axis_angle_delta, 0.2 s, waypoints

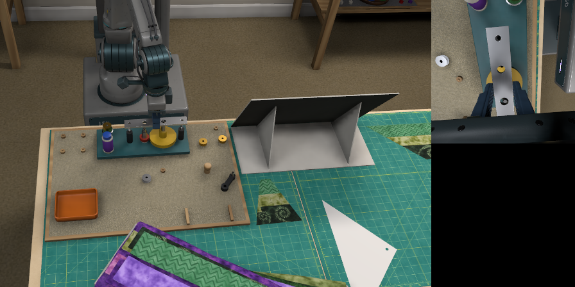R 372 88 113, 0 1 -100, -100 1 0, 30. Base. Camera 1443 -17 1223, -65 18 -74, 16 98 9

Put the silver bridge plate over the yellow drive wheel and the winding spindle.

position: -0.1 -0.1 -0.2; gripper: 2.7
base: 0.0 0.0 0.0
